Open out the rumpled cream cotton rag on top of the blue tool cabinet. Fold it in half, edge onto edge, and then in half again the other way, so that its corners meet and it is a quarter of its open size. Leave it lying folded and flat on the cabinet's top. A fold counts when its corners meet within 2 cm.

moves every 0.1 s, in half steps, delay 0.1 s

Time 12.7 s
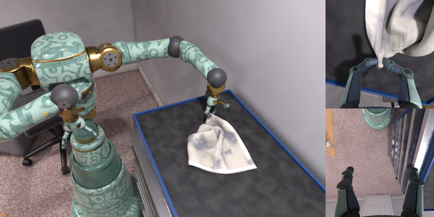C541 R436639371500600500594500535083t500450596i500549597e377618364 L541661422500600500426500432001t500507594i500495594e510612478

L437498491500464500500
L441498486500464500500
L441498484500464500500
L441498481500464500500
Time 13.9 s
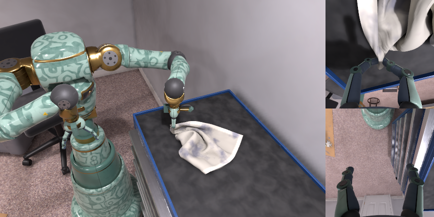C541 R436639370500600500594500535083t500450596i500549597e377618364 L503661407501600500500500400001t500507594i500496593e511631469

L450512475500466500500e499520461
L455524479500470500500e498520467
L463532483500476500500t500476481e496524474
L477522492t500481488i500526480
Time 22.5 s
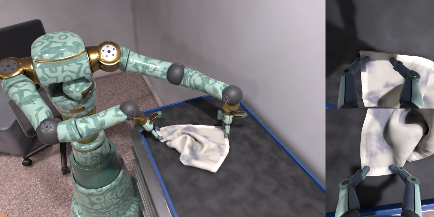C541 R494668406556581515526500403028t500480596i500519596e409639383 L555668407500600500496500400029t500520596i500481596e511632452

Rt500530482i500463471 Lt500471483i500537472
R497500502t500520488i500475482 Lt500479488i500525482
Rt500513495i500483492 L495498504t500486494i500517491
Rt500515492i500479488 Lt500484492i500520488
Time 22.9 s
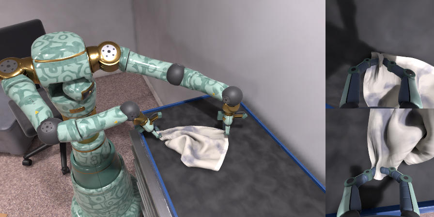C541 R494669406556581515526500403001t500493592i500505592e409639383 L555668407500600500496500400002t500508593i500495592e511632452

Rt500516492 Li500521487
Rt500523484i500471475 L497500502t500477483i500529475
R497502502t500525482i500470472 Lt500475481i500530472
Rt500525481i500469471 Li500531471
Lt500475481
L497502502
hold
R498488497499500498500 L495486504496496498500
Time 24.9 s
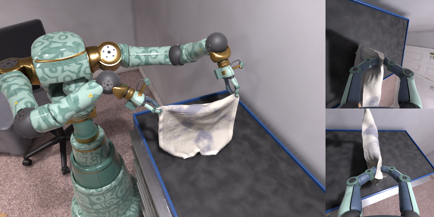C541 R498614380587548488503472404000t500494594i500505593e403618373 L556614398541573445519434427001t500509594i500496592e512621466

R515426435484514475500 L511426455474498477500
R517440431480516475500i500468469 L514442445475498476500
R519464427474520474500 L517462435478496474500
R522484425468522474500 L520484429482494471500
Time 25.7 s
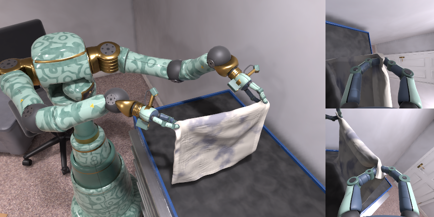C541 R508605349589507454465445425000t500494593i500505594e409620378 L566605371565537434494415447001t500509595i500497592e510625444

R501504484 L501502484
hold
Rt500524481
hold
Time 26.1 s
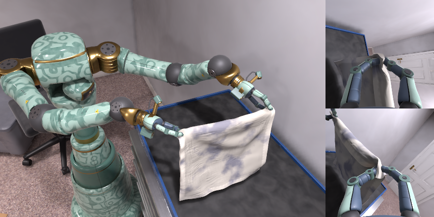C541 R509606347587503451461443428000t500494593i500505594e411621379 L567606368567534434492415448001t500509595i500497592e510626442

hold
hold
hold
hold
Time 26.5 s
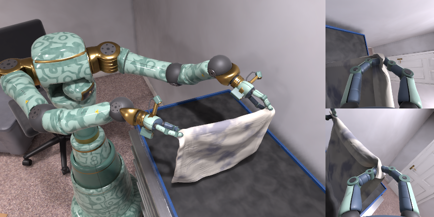C541 R509606347587503451461443428000t500494593i500505594e411621379 L567606368567534434492415448001t500509595i500497592e510626442

hold
hold
hold
hold
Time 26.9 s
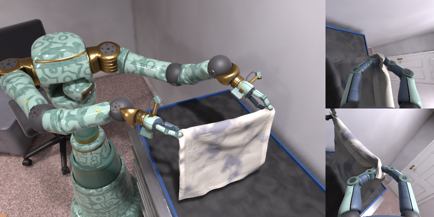C541 R509606347587503451461443428000t500494593i500505594e411621379 L567606368567534434492415448001t500509595i500497592e510626442

hold
hold
hold
hold
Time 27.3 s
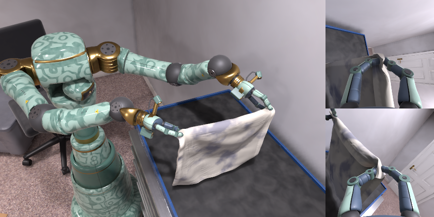C541 R509606347587503451461443428000t500494593i500505594e411621379 L567606368567534434492415448001t500509595i500497592e510626442

hold
hold
hold
hold
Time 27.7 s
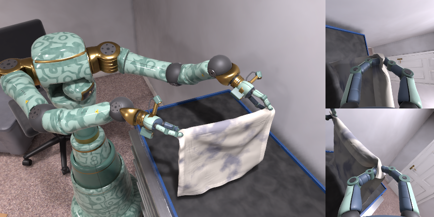C541 R509606347587503451461443428000t500494593i500505594e411621379 L567606368567534434492415448001t500509595i500497592e510626442

hold
hold
hold
hold
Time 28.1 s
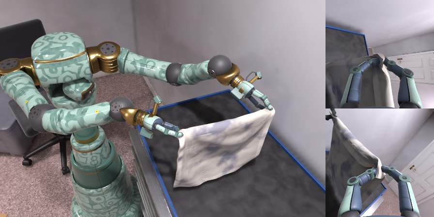C541 R509606347587503451461443428000t500494593i500505594e411621379 L567606368567534434492415448001t500509595i500497592e510626442

hold
hold
hold
hold
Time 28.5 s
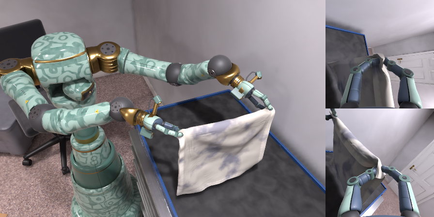C541 R509606347587503451461443428000t500494593i500505594e411621379 L567606368567534434492415448001t500509595i500497592e510626442

hold
hold
hold
hold
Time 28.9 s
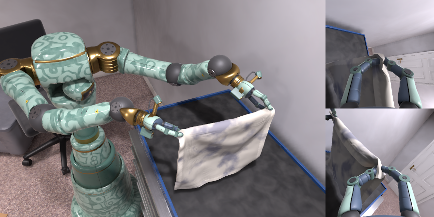C541 R509606347587503451461443428000t500494593i500505594e411621379 L567606368567534434492415448001t500509595i500497592e510626442

hold
hold
hold
hold
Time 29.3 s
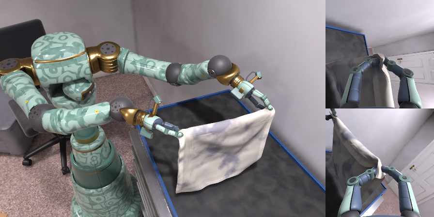C541 R509606347587503451461443428000t500494593i500505594e411621379 L567606368567534434492415448001t500509595i500497592e510626442

hold
hold
hold
hold
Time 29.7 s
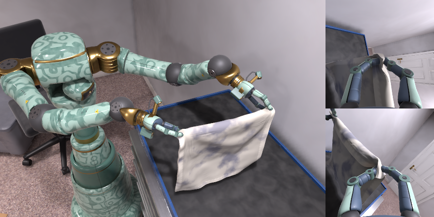C541 R509606347587503451461443428000t500494593i500505594e411621379 L567606368567534434492415448001t500509595i500497592e510626442

hold
hold
hold
hold
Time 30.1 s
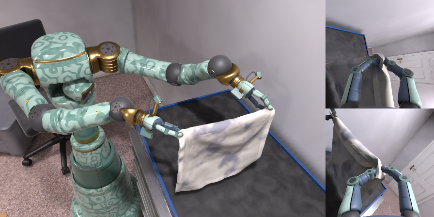C541 R509606347587503451461443428000t500494593i500505594e411621379 L567606368567534434492415448001t500509595i500497592e510626442

hold
hold
hold
hold
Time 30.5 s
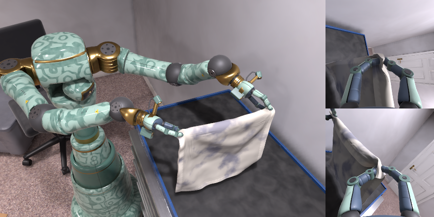C541 R509606347587503451461443428000t500494593i500505594e411621379 L567606368567534434492415448001t500509595i500497592e510626442

hold
hold
hold
hold
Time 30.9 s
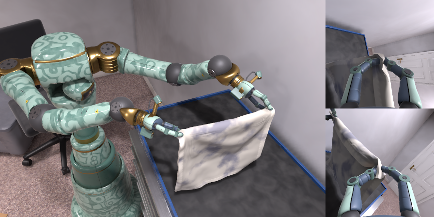C541 R509606347587503451461443428000t500494593i500505594e411621379 L567606368567534434492415448001t500509595i500497592e510626442

hold
hold
hold
R489522518504498502500e491512494 L491520519501502504500
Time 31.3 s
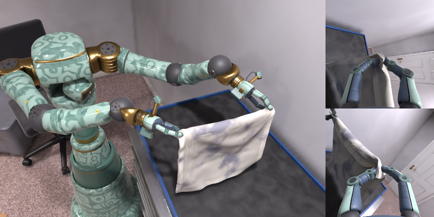C541 R509606347587503451462443427000t500494593i500505594e411621379 L567606369566534434493415448001t500509595i500497592e510626442

R483544537509494506500e481526487 L485544538504504509500
R476548562518488511500 L479548562510504517500
R468544578526480518500 L470544578518504524500
R464546583528476522500 L467546584523504528500
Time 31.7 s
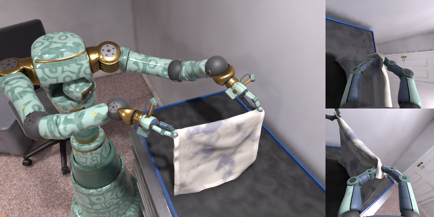C541 R503617361591520463476451416000t500494594i500505594e404627375 L562617383558550436503420440001t500509595i500497592e512628457

R466550579529476523500e474506484 L469550580524502530500
R471554573529478526500e483504490 L471554573527502530500
R474558566526480528500t500525480 L475556568530502530500
R476558559526480528500 L477556564530502528500
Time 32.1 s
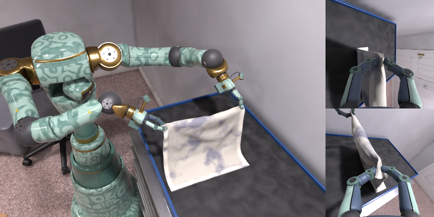C541 R497630377589544484499468405000t500494594i500505594e400629373 L556630398543574448519437425001t500509595i500497593e512621473

R478552555524480527500 L478554558529500526500
R481544549523482525500 L479546550534498523500
R485538541522486526500 L483540542539498516500
R486536535523486528500 L484536536542498514500i500530470
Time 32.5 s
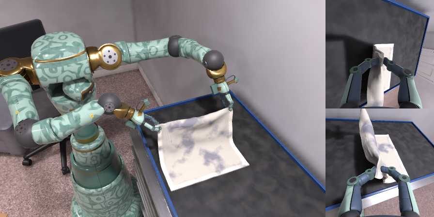C541 R494640386580560502514484402000t500494594i500505593e400631373 L553639407532589467527458413002t500509594i500496593e511617476

R484536536524486527500 L483536537544496513500
R484536539523486525500 L483536537542496514500
R484534539523486525500 L483534537542498514500
R484534536523486525500 L483534537542498514500
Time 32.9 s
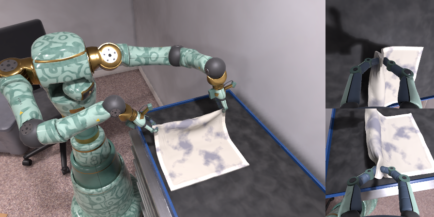C541 R491648394565573522526505404000t500494594i500504593e402633375 L550648415522597498531491405002t500508594i500496593e512624470

R486536535523486525500 L484536536544496513500i500531469
R487534534524488522500i500469469 L485536533544498510500e500514476
R488534531526492518500 L485536531544500505500e500504480
R488532524529496513500i500469470 L488532524542502499500e502494479
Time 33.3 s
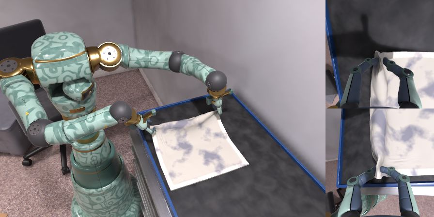C541 R488657402549576543531531410000t500493594i500504593e405637379 L547657423515593534532528410002t500508594i500496594e512626465

R490532517531498509500 L490532517541504495500e502488476
R494540509529500506500 L493538510539506492500e500498473
R496544505524502502500i500469471 L494544505531508492500e499510468
R496528505514502499500t500520487i500475482 L494530505518506494500t500479487i500526480
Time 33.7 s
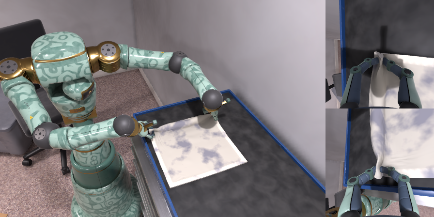C541 R488666404546568558530549418000t500493594i500504593e405644382 L546665425522580556530549418002t500508594i500495594e512625460

R493506507t500504498i500494498 L494508509t500495498i500507496
R493496510t500491502i500511504 L494498512t500508502i500490503
R493496510t500490502i500514504 L495494511t500509502i500487503
R494496509t500486501i500519503 L494494509t500513501i500482502
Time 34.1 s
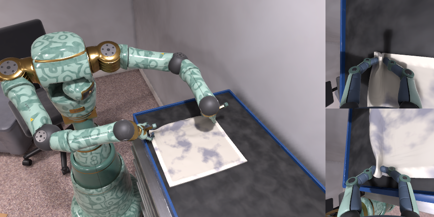C541 R487666406546567558530550419013t500487596i500510596e404645382 L546666427522579557530550418013t500514596i500490596e512625461

R494496509t500493500i500510501 L493496510t500507501i500490501
R494496509t500493500i500508500 L493496510t500507500i500492500
R494492509t500499500i500502500 L495492506t500503500i500498500
R497472500i500502500 L499472498t500503500e503480493
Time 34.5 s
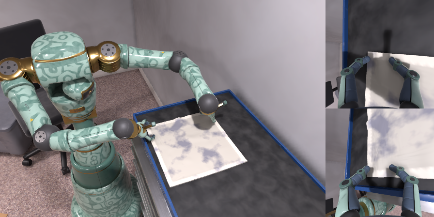C541 R486664407546567558530550418033t500478597i500522597e404646382 L545664428522579557530550418033t500522596i500478597e512625463

R502452489 L502452489498500501500e503462488
R507454475487498499500i500499500 L508454477486498505500t500499500e503466483
R510470463474498499500 L513468466471494508500
R513484456466498497500i500499500 L517482458461492514500
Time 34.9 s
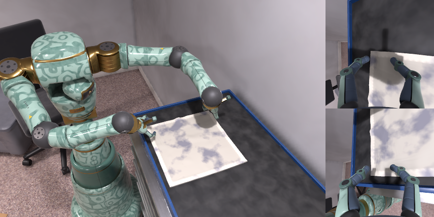C541 R489656401546574549531539413032t500478597i500521597e406638380 L548656422517588545530539413033t500522596i500478597e513618461

R512492452462498498500 L518492453456492515500
R512496449460498497500 L518496450455492513500
R514498451460496497500e516460501 L519496451456492515500
R513496453463496497500 L517496455458494513500
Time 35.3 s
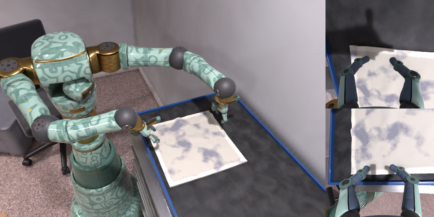C541 R492656390547583530533515407032t500478597i500521597e409630380 L552656412506598518532515407033t500522596i500478597e513618456

R511496460467498499500 L515496462462494513500
R505498476480500500500 L506496478477496506500
hold
R496498501 L496498501497500500500
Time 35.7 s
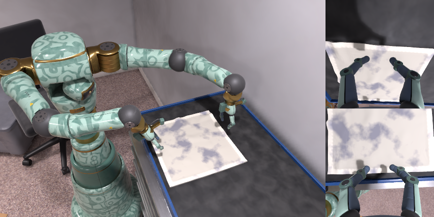C541 R494656384547587517534500406032t500478597i500521597e411627380 L554656406500600500535500406033t500522596i500478597e513618454

L497498502
hold
R497502502 L497500502
R494522499 L496520498502502499500
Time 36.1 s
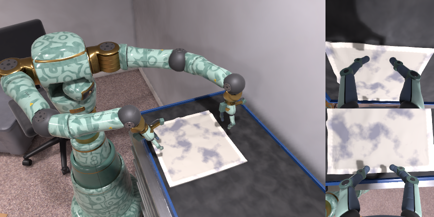C541 R494656384547587517534500406032t500478597i500521597e411627380 L554656406500600499535499406033t500522596i500478597e513618455

R495542496 L496542495
R495546496 L496544495
R496538498 L495536496
R494528499 L496528498
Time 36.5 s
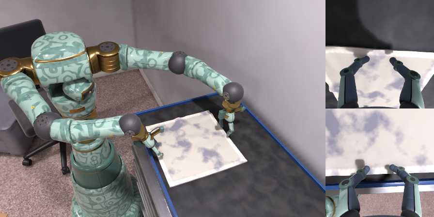C541 R494666383547586517534500406032t500478597i500521597e410632381 L554665405500600500534500406033t500522596i500478597e512621453

R496520501 L497520502
R497512502 L497510502
hold
L497502502503500500500
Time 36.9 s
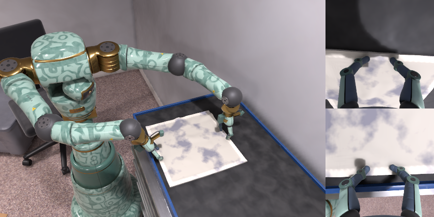C541 R494668383548586517534500406032t500479596i500521596e410633382 L554668405500600500534500406032t500522596i500479596e512622453

Rt500503500i500497500 Lt500497500i500503500
Rt500512497i500482495 Lt500487497i500518495
Rt500525489i500466482 Lt500475489i500534482
Rt500531481i500460469 Lt500468481i500540469
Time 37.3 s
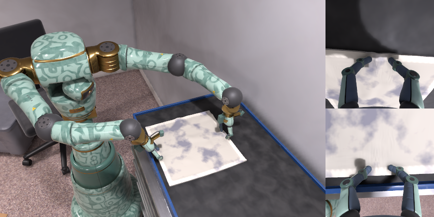C541 R494669383547586517534500406007t500489593i500507593e410633382 L554668405500600501534501406008t500511594i500493593e512622452

Rt500521488i500474482 Lt500479488i500526482
Rt500512496i500485494 Lt500487495i500514494
Rt500507499i500492498 Lt500493499i500508499
Rt500505499i500493499 Lt500494499i500506500
Rt500503500i500496500 Lt500496499i500502500
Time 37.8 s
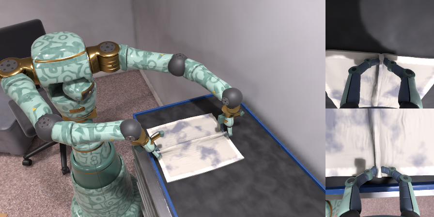C541 R494668383547586517534500406003t500492594i500506593e410633382 L554668405500600501534501406004t500510595i500496593e512622452

Rt500498501i500503502 Lt500501500i500496502
Rt500494502i500509503 Lt500505501i500490503
R497502502t500493502i500510503 Lt500506502i500490504
Rt500492502i500510503 Lt500506502i500491503
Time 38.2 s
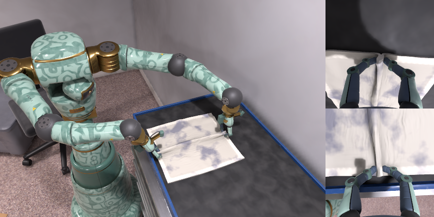C541 R494668383547586517534500406010t500489595i500510595e410633382 L554668405500600501534501406012t500512595i500489595e512622452

Rt500496501i500505502 Lt500503502i500495502
Rt500505499i500493498 L497502500t500493498i500511496
R498504501t500515494i500479490 Lt500484493i500524488
Rt500523486i500469478 L497504502t500478487i500531479
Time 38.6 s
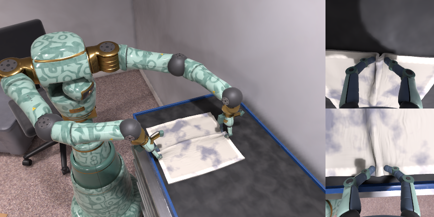C541 R494668383547586517534500406004t500492594i500507594e410633382 L554668404500600501534501406004t500508594i500494594e512622452

Rt500520487i500473480 Lt500485492i500522487
Rt500514493i500480489 L497500502t500490496i500514493
Ri500481489 Li500514493
Rt500521485i500472476 Lt500481488i500525481
Rt500525481i500468470 L497502502t500475481i500531470
Ri500468469 Lt500475480i500532468
R496504501 Lt500475480i500533467
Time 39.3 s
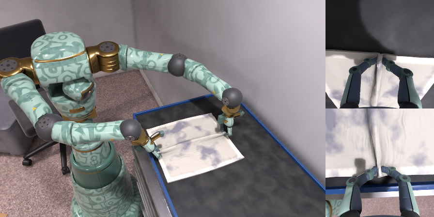C541 R494669383547586517534500406001t500493594i500506593e410633382 L554668405500600501534501406001t500507594i500494594e512622452

L497502502
R497500500 L497500502
R500476497 L499476498
R503446493 L500446493
R505426486498502497500 L501426487496500498500
R506422481498502494500 L501422482494500495500
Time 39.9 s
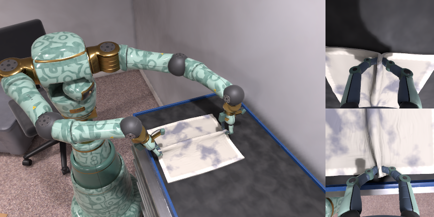C541 R495661381547586517534500406001t500493594i500505593e412628381 L555661403500600501534501406001t500507594i500495594e512619450

R505434476494506485500 L502436476486500488500
R506450471491510474500 L504450472479500481500
R506458468489512468500t500525480e479496481 L508458470474500477500i500532468
R509462464489512468500i500468468e481494484 L510460466471500477500
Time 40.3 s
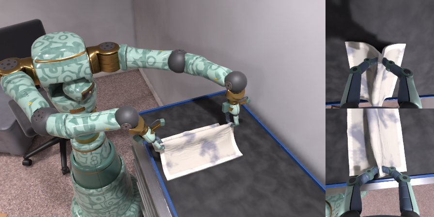C541 R497648375560580510528491404001t500494594i500506594e409625378 L557648397511599488533485407001t500507594i500495594e512616451

R509462464489512468500 L509462464470500475500
R509464464489512468500 L509464461470500475500
R509464464489512468500 L510464463471500477500
R509464461488514469500 L509464464472500476500
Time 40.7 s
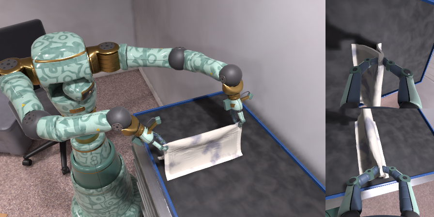C541 R501639365579561496514477404001t500494593i500506594e405625375 L561639387530589465527457414001t500507594i500495593e513615454

R509466464489512471500 L507464465472500476500
R508470470490510473500i500467467 L506466468475500479500
R503480480494508482500t500524481 L503478480483500487500
hold
